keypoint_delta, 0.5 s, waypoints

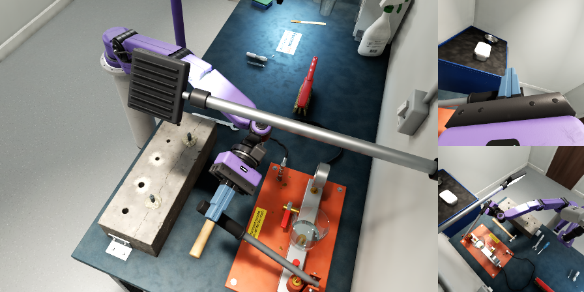R -15 627 283, -48 20 -85, -76 -57 30, 0. Camera 983, 0 81 59, 100 0 0

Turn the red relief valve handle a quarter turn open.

R530505554504510502502511501
